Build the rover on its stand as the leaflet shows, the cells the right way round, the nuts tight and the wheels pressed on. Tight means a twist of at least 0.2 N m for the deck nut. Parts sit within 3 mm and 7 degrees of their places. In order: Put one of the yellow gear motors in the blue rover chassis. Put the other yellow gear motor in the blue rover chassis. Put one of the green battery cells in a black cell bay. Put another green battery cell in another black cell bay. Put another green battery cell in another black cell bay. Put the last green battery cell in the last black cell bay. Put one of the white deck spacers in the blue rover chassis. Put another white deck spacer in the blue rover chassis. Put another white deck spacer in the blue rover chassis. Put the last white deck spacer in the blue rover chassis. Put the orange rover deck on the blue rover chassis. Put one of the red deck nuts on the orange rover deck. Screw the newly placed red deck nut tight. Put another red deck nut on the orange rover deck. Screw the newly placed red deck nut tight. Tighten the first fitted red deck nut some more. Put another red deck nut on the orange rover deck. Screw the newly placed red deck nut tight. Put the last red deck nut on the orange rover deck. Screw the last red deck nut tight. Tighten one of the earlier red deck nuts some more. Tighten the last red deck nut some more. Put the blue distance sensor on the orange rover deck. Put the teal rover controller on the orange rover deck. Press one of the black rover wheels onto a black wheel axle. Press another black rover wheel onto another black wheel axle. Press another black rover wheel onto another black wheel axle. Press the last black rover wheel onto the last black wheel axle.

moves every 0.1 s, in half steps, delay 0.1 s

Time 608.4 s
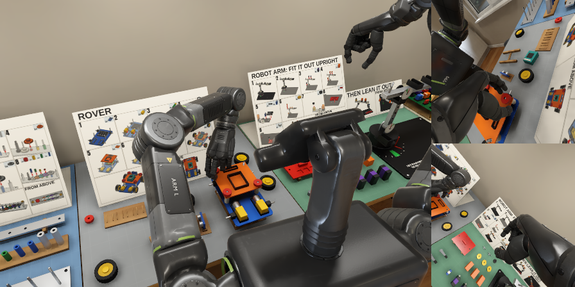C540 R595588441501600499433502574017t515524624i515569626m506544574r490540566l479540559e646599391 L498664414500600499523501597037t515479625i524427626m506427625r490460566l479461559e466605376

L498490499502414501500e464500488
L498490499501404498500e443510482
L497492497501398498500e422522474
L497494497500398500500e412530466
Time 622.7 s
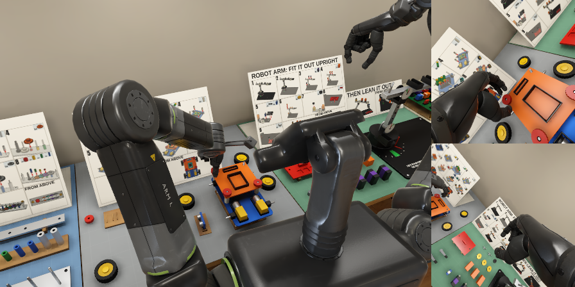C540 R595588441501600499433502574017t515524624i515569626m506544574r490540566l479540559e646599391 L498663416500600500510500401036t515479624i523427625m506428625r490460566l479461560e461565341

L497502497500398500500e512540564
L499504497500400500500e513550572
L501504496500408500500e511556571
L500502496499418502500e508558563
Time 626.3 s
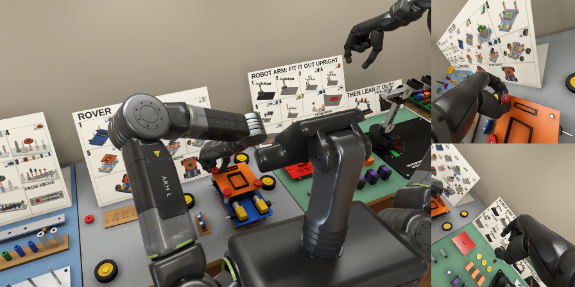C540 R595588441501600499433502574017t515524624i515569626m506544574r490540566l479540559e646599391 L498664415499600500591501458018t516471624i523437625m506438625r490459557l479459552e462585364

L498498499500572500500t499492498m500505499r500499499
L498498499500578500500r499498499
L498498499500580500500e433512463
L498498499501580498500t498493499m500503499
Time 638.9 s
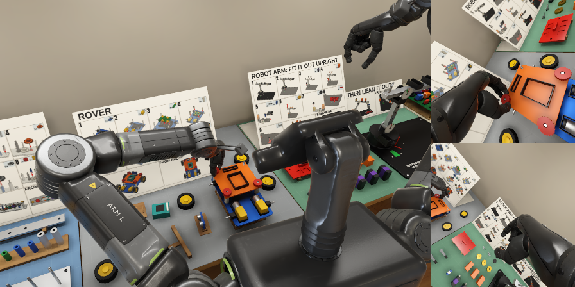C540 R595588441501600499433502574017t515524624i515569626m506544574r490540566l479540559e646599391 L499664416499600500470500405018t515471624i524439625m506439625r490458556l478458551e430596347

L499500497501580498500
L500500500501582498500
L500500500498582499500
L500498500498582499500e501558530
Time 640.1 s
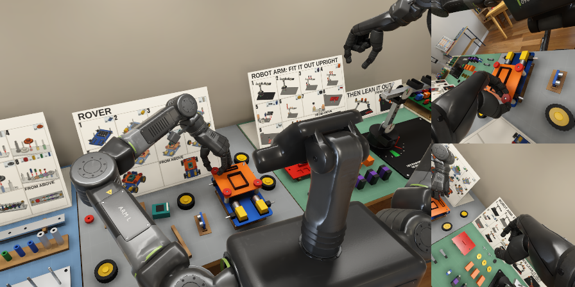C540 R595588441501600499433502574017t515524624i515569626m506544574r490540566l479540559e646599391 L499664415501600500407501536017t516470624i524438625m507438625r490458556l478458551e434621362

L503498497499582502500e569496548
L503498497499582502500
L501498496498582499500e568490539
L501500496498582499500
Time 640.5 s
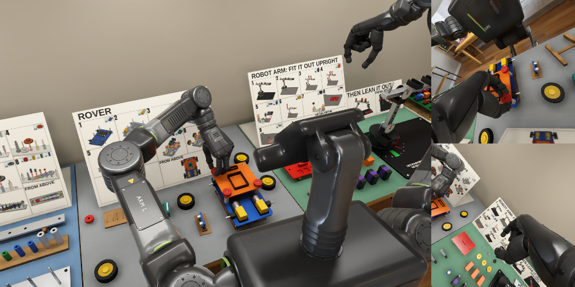C540 R595588441501600499433502574017t515524624i515569626m506544574r490540566l479540559e646598391 L499664414500600500440500580017t516470624i524438625m507438625r490458556l478458551e446621371

L503498497499584502500e566474530
L503498497499584502500e567444520
L503496497499582502500e569424510
L501496496499580502500e563430503
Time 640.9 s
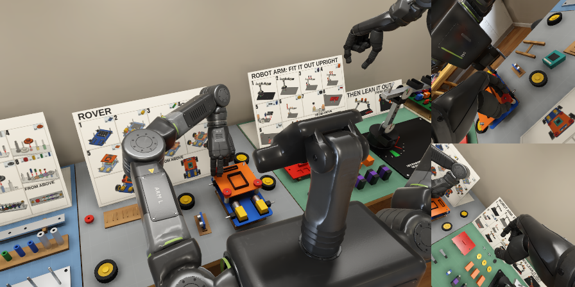C540 R595588441501600499433502574017t515524624i515569626m506544574r490540566l479540559e646599391 L499664414501600500491500600017t515470624i524438625m507438625r490458556l478458551e457616376

L501496496499570502500e551448500
L501498496499558502500e539464500
L503498499499542502500
L503498497500530500500
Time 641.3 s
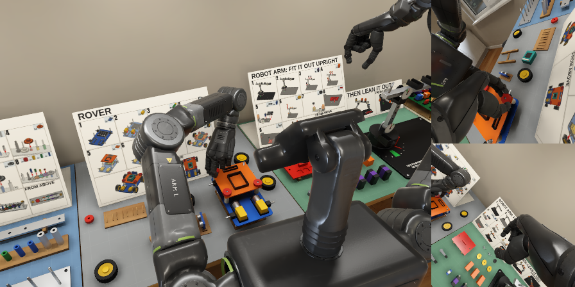C540 R595588441501600499433502574017t515524624i515569626m506544574r490540566l479540559e646599391 L498664414500600499534501594017t515470624i524437626m507437626r490458556l478458551e467605377

L501498496
L501498496500506500500
hold
hold
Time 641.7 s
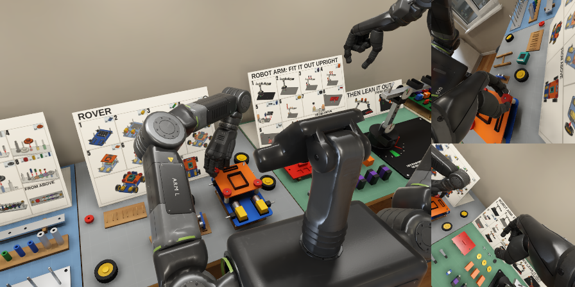C540 R595588441501600499433502574017t515524624i515569626m506544574r490540566l479540559e646599391 L498664414500600499543500590017t515469624i524437626m507437626r490458556l478458551e468604377

Lt499495499i500504499m500504499
Lt500499500i500501500m500501500
Lt500501500i500499500m500499500
Lt500501500i499498500m500498500
Lt500502500i499498500m500497500
Lt500503500i500498500m500497500
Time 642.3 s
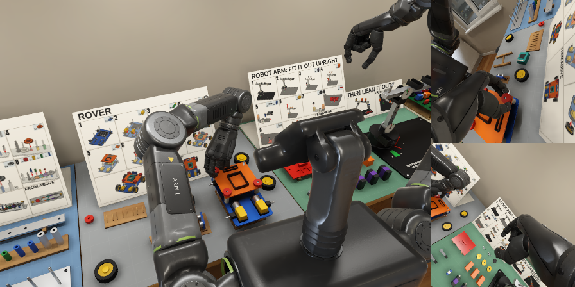C540 R595588441501600499433502574017t515524624i515569626m506544574r490540566l479540559e646599391 L499664414500600499543501590021t515471625i524435626m507435626r490458556l478458551e468604377

Lt500508500i500492500m500492500r500502502l500501501
Li500491499r500502506l501502505
Li500494499l500501503
Li500499500l501502505
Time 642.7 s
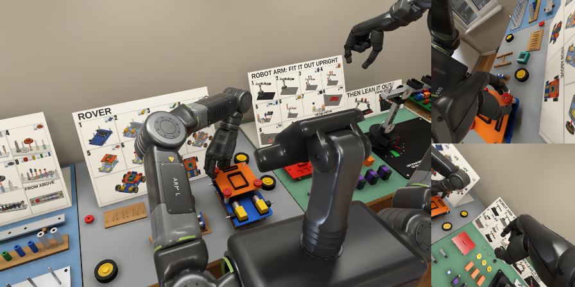C540 R595588441501600499433502574017t515524624i515569626m506544574r490540566l479540559e646599391 L499664414500600499543501590034t515477625i524428626m507428626r490459558l478459553e468604377

Lm499500499r500500502l500501504
Lr500500502
Lr500500502
Lr500500502l501500501
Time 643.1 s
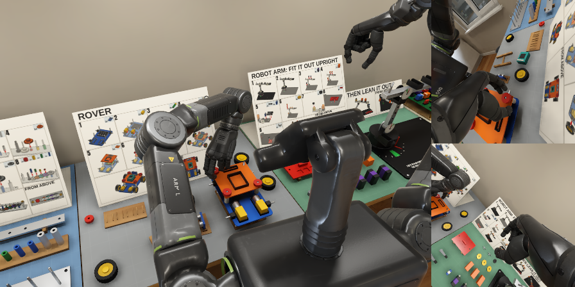C540 R595588441501600499433502574017t515524624i515569626m506544574r490540566l479540559e646599391 L499664414500600499543501590037t515479625i524427626m506427625r490460563l478461558e468604377

L499498497500496500500r500500502l501500501
L499498497500490500500
L499496497500478500500r500500501e502500501
L497496497498464499500
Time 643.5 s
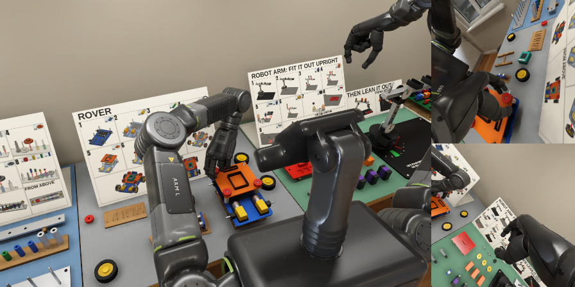C540 R595588441501600499433502574017t515524624i515569626m506544574r490540566l479540559e646599391 L499664414500600499539501592037t515479625i524427626m506427625r490460565l479461559e468604377

L497494497497448501500
L497496497497434501500e482510497
L499492497497420501500
L498488495498408499500
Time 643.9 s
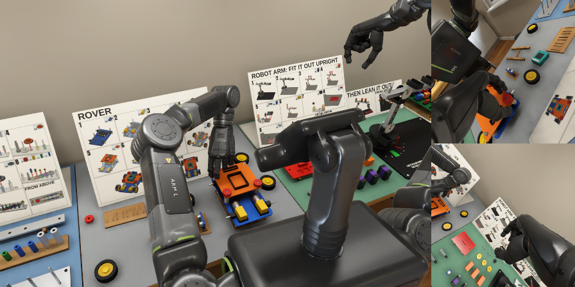C540 R595588441501600499433502574017t515524624i515569626m506544574r490540566l479540559e646599391 L499663414500600498503502600037t515479625i524427626m506427625r490460566l479461560e466605376

L498488493498402499500e427522478
L498490495499400497500
L500494496497400497500e409534463
L499496497497398497500e404544454
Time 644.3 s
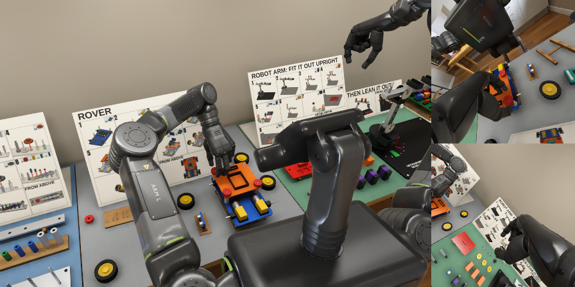C540 R595588441501600499433502574017t515524624i515569626m506544574r490540566l479540559e646599391 L499662414502600497441504581037t515479625i524427626m506427625r490460566l479461560e453608372

L500500496498398495500e401546445
L499496497500398496500
L501496496501398496500
L501494498501398496500e438472422
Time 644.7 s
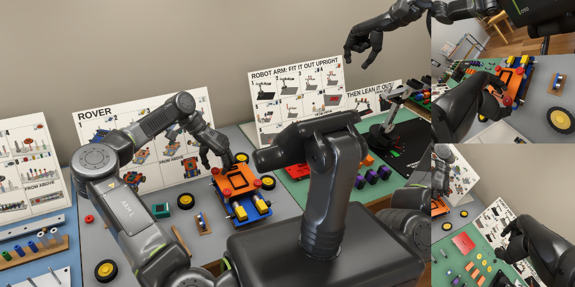C540 R595588441501600499433502574017t515524624i515569626m506544574r490540566l479540559e646599391 L500662414506600497403506525037t515479625i524427626m506427625r490460566l479461560e435615362

L501496498503396497500
L501496498503398497500e470436428
L501500498503402497500
L500498500503414497500e520398454
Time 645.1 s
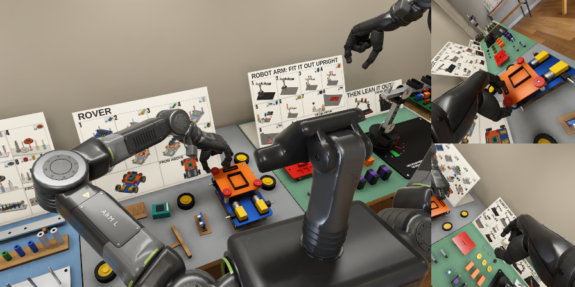C540 R595588441501600499433502574017t515524624i515569626m506544574r490540566l479540559e647598390 L500661415507600503410508457037t515479625i524427626m506427625r490460566l479461560e425607347

L500496500503424497500
L500496496503436499500e562392477
L500498496503448499500e561414485
L499498497502462501500e548444493
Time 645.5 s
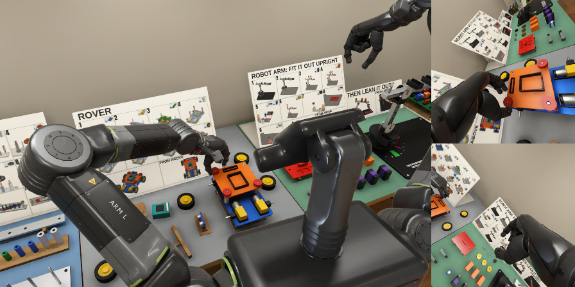C540 R595588441501600499433502574017t515524624i515569626m506544574r490540566l479540559e646599391 L500661415506600508441510420037t515479625i524427626m506427625r490460566l479461560e432586340

L498496499500476500500
L499498497500488500500
hold
hold
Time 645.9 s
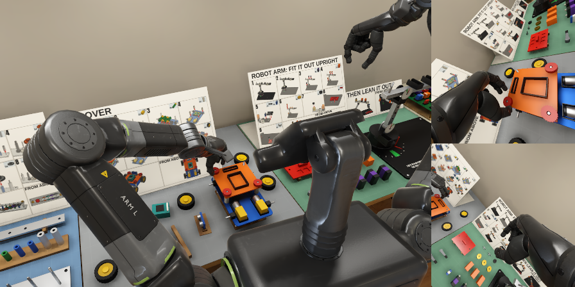C540 R595588441501600499433502574017t515524624i515569626m506544574r490540566l479540559e646599391 L499661416505599509454510412037t515479625i524427626m506427625r490460566l479461560e439578339

hold
Lt500503500i498502501m498503501
hold
Lt500503500i498503500
Li499505499m499503500
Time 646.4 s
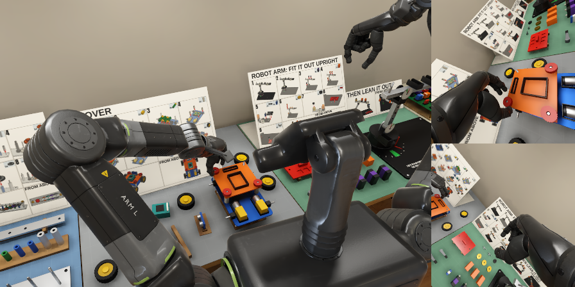C540 R595588441501600499433502574017t515524624i515569626m506544574r490540566l479540559e646599391 L500661416505599509453510412037t515482625i522429627m504430626r490460566l479461560e439578339

Li499505499m500503500
Lm500504500
Li500503500m500504500
Li500503500m500504499
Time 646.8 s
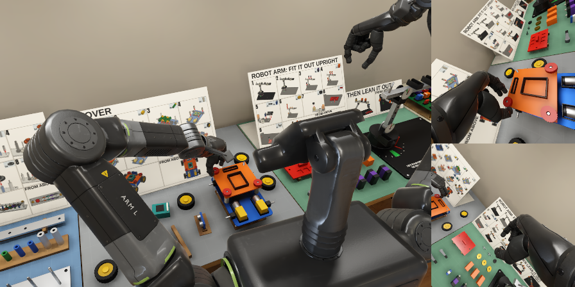C540 R595588441501600499433502574017t515524624i515569626m506544574r490540566l479540559e646599391 L500661416505599509453510412034t515482625i521434626m504433626r490460566l479461560e439578339

hold
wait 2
Le482520502
Le464540505
Le454556508
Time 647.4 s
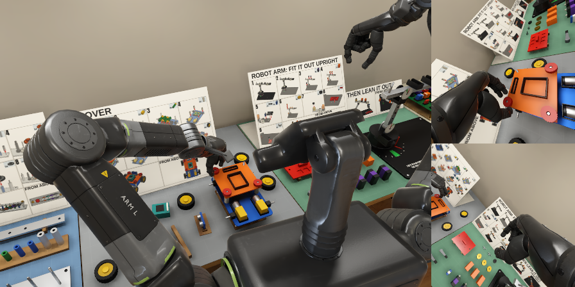C540 R595588441501600499433502574017t515524624i515569626m506544574r490540566l479540559e646599391 L500661416505599509453510412031t515483625i521437626m504436625r490460566l479461560e438579339

Le456558509
Le462556509
hold
hold
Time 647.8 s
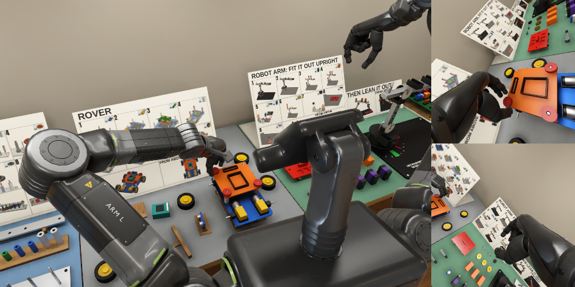C540 R595588441501600499433502574017t515524624i515569626m506544574r490540566l479540559e646599391 L500661416505599509453510412031t515483625i521437626m504437625r490460566l479461560e429590340

hold
hold
L499502497
L498504499
L498508499
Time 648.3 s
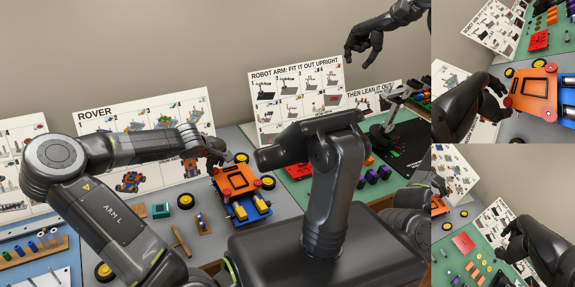C540 R595588441501600499433502574017t515524624i515569626m506544574r490540566l479540559e646599391 L500661416505599509453510412031t515483625i521437626m504437625r490460566l479461560e429591341

L498508499
L497508497
L498506495
L500504496
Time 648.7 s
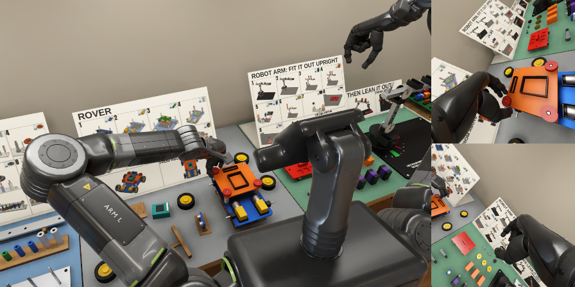C540 R595588441501600499433502574017t515524624i515569626m506544574r490540566l479540559e646599391 L499663416505599509453510412031t515483625i521437626m504437625r490460566l479461560e428592341

L499504497
L499504497
L499504497
hold
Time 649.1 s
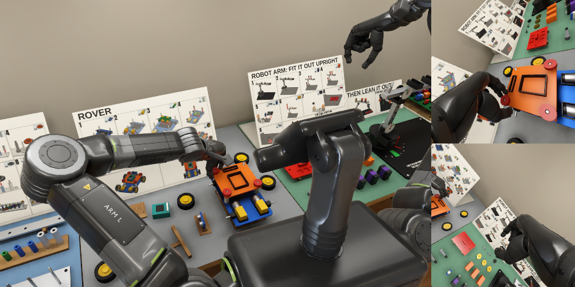C540 R595588441501600499433502574017t515524624i515569626m506544574r490540566l479540559e646599391 L499664416505599509453510412031t515483625i521437626m504437625r490460566l479461560e428593342

hold
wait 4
Lt498494500i500502500m500503500
Lt498495501
Li500502500
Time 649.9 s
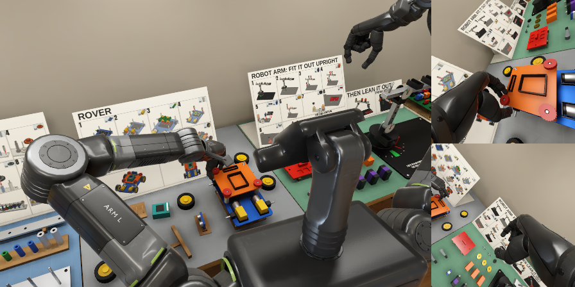C540 R595588441501600499433502574017t515524624i516570626m507544574r490540566l479540559e646599391 L499665416505599509453510412028t514480625i521437626m504438625r490460566l479461560e428593342

Lt500495500i500502500m500503500
Lt500493500i500502500
Lt501493500i500502500
Lt501494500i500502500m500503500
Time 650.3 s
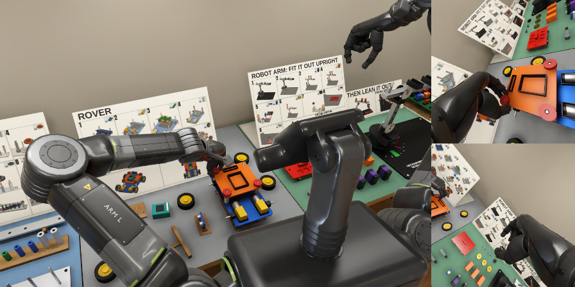C540 R595588441501600499433502574017t515524624i516570626m507544574r490540566l479540559e646599391 L499665416505599509453510412020t513475625i521439626m504440626r490460566l479461560e428593342

Lt501492499
Lt501490498m500503500
Li501503500m500503500
Lt500490498
Lt500490498
L500500500i500502499
L498500499
L497500497
L496500494
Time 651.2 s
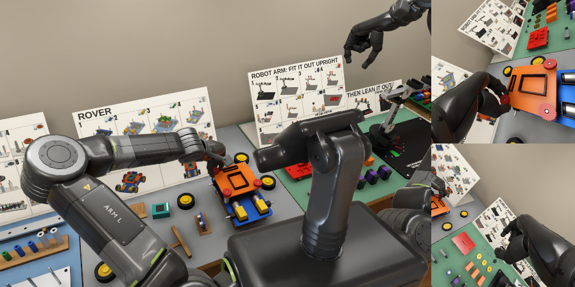C540 R595588441501600499433502574017t515524624i516570626m507544574r490540566l479540559e646599391 L499665415505599509453510412018t513473626i522440626m503440627r490460566l479461560e428593342

L496500494
L494500493
L494500493
L494500493500502500500
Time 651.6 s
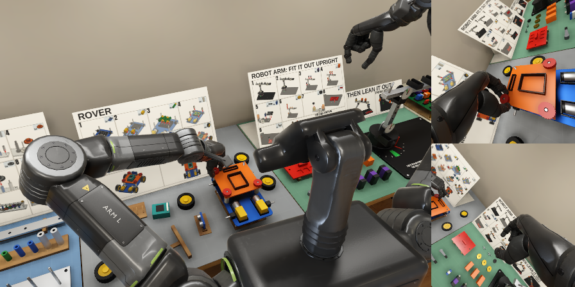C540 R595588441501600499433502574017t515524624i516570626m507544574r490540566l479540559e646599391 L499665415505599509453510412017t514471625i523438627m503438628r490460566l479461560e428593341

L498500495500508500500t501494500
L497500497500516500500t501493499
L497500497500524500500t501492499
L497500497501530498500t500490498
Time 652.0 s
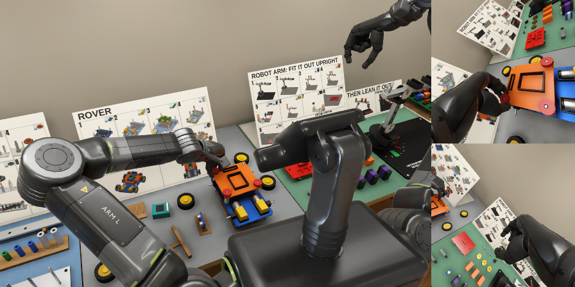C540 R595588441501600499433502574017t515524624i516570626m507544574r490540566l479540559e646599391 L498665415505599509449510415018t515470626i523437627m503438628r490460566l479461560e427594340

L497500497501532498500t498490498
L499500497500534500500t497489498
L499500497500534500500
L501500498500530500500
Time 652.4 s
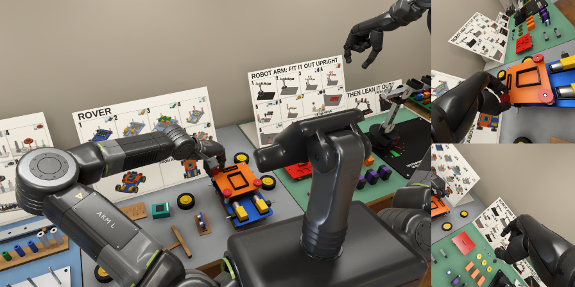C540 R595588441501600499433502574017t515524624i516570626m507544574r490540566l479540559e646599391 L498665414507599508433511427017t515469626i523436627m503438628r490460566l479461560e423600340

L501500498501524498500t500492498
L501500496498516499500t499491498
L501500496498508499500t499490498m501504499
Lt497489498i499505499
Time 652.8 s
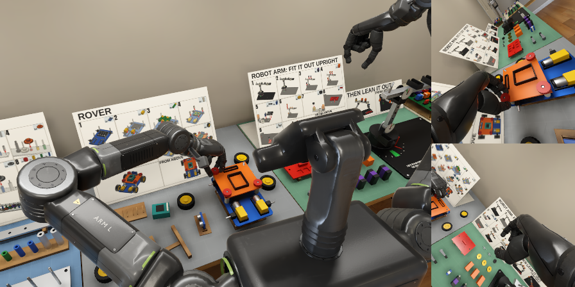C540 R595588441501600499433502574017t515524624i516570626m507544574r490540566l479540559e646599391 L498665415509599507422511439017t515469626i523436627m502438628r490460566l479461560e421606342

hold
Lt497490498
Lt499498499
L501500496t499500499
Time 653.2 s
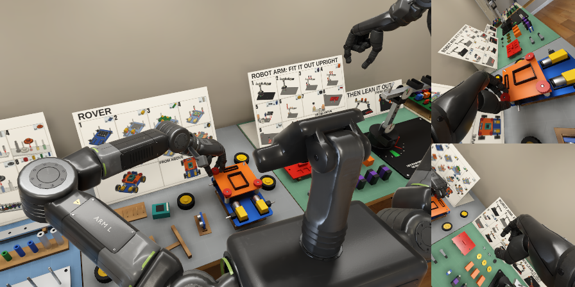C540 R595588441501600499433502574017t515524624i516570626m507544574r490540566l479540559e646599391 L498665415508599506421511439017t514468627i523435627m502437628r490460566l479461560e421607342

Lt498501499
Lt497498499
Lt498493498
Lt499490498
Lt502479495m500503500
Lt503473492
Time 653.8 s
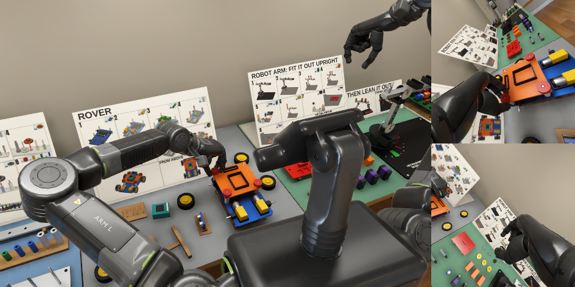C540 R595588441501600499433502574017t515524624i516570626m507544574r490540566l479540559e646599391 L498665415508599506421511439018t513470626i523436627m502438628r490460566l479461560e421607342

L500498494t503471491
Lt503472490
L505498498
Lt503476491i499509498
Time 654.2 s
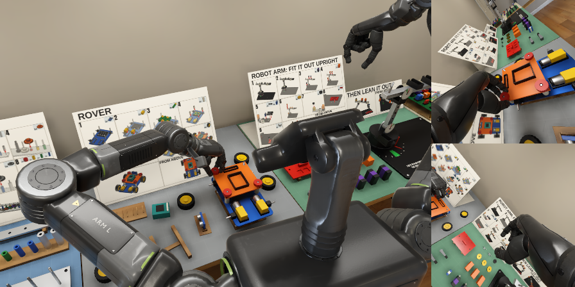C540 R595588441501600499433502574017t515524624i516570626m507544574r490540566l479540559e646599391 L498665414508599506421510439015t514464626i523433628m501435630r490460566l479461560e421607341

L507498498
hold
hold
hold
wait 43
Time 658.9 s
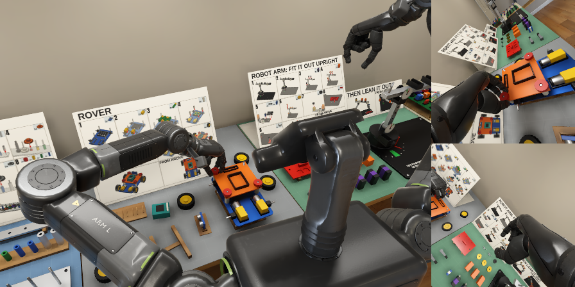C540 R595588441501600499433502574017t515524624i516570626m507544574r490540566l479540559e646599391 L498665414508599506421510439015t514464626i523433628m501435630r490460566l479461560e421607341

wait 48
Lt501497498i498499499m503497498
Lt502495497i497513497m504507496
Lt503494496
Lt503490496i498512497
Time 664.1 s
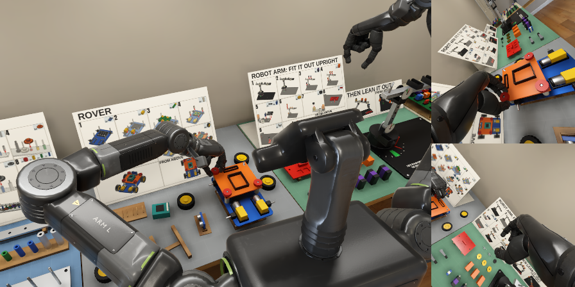C540 R595588441501600499433502574017t515524624i516570626m507544574r490540566l479540559e646599391 L498665414508599506421511439017t515467625i522434627m503435628r490460566l479461560e421607342

Lt502483494
Lt502476493
Lt501474493
hold
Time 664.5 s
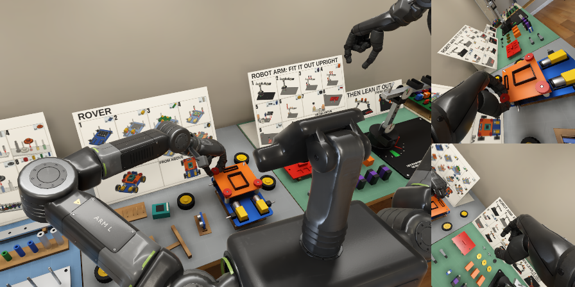C540 R595588441501600499433502574017t515524624i516570626m507544574r490540566l479540559e647599391 L499665414509599506421511440017t515468625i521436627m504436628r490460566l479461560e421607342

L501500496t500494499
Lt501491498
Lt502486496
Lt503480494
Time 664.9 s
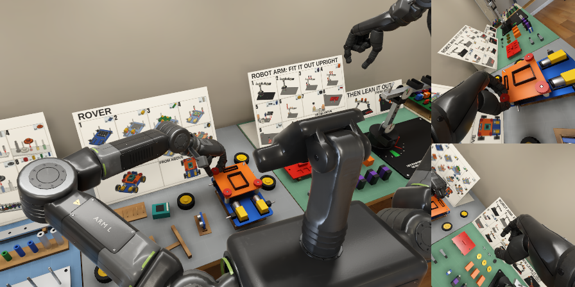C540 R595588441501600499433502574017t515524624i516570626m507544574r490540566l479540559e646599391 L499664414509599506421511440018t514469626i521436627m504436628r490460566l479461560e421607342

Lt503477493
L500500496500504500500t503475492
L499500497500510500500t503474491
L499502497500520500500
L498500499500528500500
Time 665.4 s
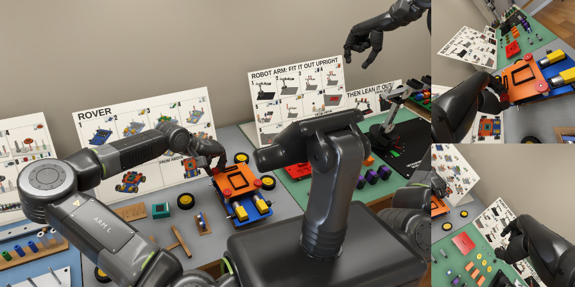C540 R595588441501600499433502574017t515524624i516570626m507544574r490540566l479540559e646599391 L498664414509599506420511441017t514467626i521435627m504435628r490460566l479461560e421608342

L500500500500536500500e503530520
L500500500498538499500
L501500498498538499500
L501500498500538500500
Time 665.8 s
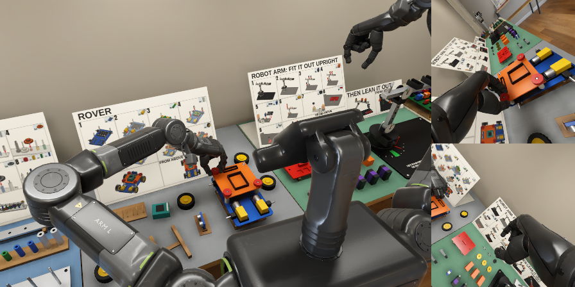C540 R595588441501600499433502574017t515524624i516570626m507544574r490540566l479540559e646599391 L498664414510599504409511460017t515466626i521434627m504434628r490460566l479461560e421613345

L501498498500538500500
L500498500500538500500
L500498500500536500500e520512531
L502500501500538500500
